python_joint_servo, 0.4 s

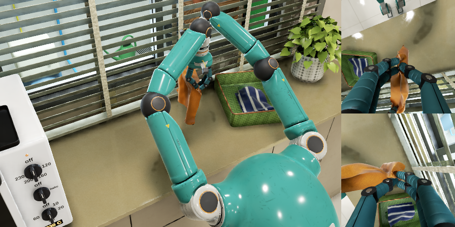R joints 152 39 -75 35 -78 104 -124, 635 -81 331, 30 18 -94, 90 -39 21, 0, tips 0 -8 146, 12 4 147, -12 3 146. L joints 161 42 -77 66 125 -111 -43, 445 -1 334, 7 -8 -99, 37 93 -5, 0, tips 0 11 146, 12 -5 147, -12 -5 147. Torso joints 362. Base. Camera -439 632 1055, 68 -39 -62, -51 -86 -1
right.servo_j([2.651, 0.678, -1.308, 0.607, -1.356, 1.816, -2.162])
right.gripper.move(0.000)
right.move_thumb(0.000, -0.008, 0.146)
right.move_index(0.012, 0.004, 0.147)
right.move_middle(-0.012, 0.003, 0.146)
left.servo_j([2.802, 0.734, -1.343, 1.154, 2.185, -1.944, -0.743])
left.gripper.move(0.000)
left.move_thumb(0.000, 0.011, 0.146)
left.move_index(0.012, -0.005, 0.147)
left.move_middle(-0.012, -0.005, 0.147)
torso.move(0.362)
base.move(0.000, 0.000, 0.000)

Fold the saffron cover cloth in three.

right.servo_j([2.650, 0.679, -1.307, 0.610, -1.356, 1.816, -2.159])
right.gripper.move(0.001)
right.move_thumb(0.000, 0.003, 0.141)
right.move_index(0.012, -0.004, 0.143)
right.move_middle(-0.012, -0.005, 0.143)
left.servo_j([2.801, 0.734, -1.342, 1.154, 2.185, -1.944, -0.745])
left.move_thumb(0.000, -0.001, 0.141)
left.move_index(0.012, 0.004, 0.143)
left.move_middle(-0.012, 0.005, 0.143)
